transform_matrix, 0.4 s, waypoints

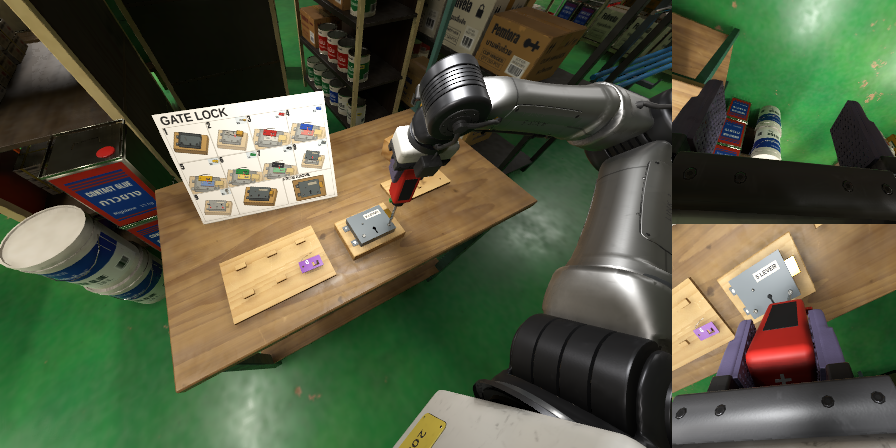R 377 -365 254, 22 -13 -97, -53 -85 0, 42. L 46 519 444, 0 0 -100, 0 100 0, 94. Base. Head -39 58. Camera 213 -44 581, 41 -34 -85, -64 -77 0
right matrix: 0.822 -0.527 0.217 0.377 -0.510 -0.850 -0.134 -0.365 0.255 0.000 -0.967 0.254; gripper: 0.042
left matrix: -1.000 0.000 0.000 0.046 0.000 1.000 0.001 0.519 0.000 0.001 -1.000 0.444; gripper: 0.094
base: 0.000 0.000 0.000
head: -0.689 1.014

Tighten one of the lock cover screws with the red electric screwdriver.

right matrix: 0.821 -0.528 0.217 0.380 -0.510 -0.850 -0.134 -0.369 0.255 -0.001 -0.967 0.254; gripper: 0.028
left matrix: -1.000 0.000 0.000 0.046 0.000 1.000 0.000 0.519 0.000 0.000 -1.000 0.444
